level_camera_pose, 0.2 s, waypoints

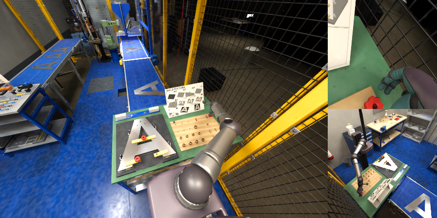R 483 841 740, -1 100 0, 65 0 76, 54, tips 15 12 124, 24 81 125, 6 81 125, -10 41 66, -21 39 59. Base. Camera 897, 0 72 69, 100 0 0
R621710435499600500565500576054t500500500i500500500m500500500r500500500l500500500 B500500500

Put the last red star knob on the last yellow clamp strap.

R621716435500600500565500576054
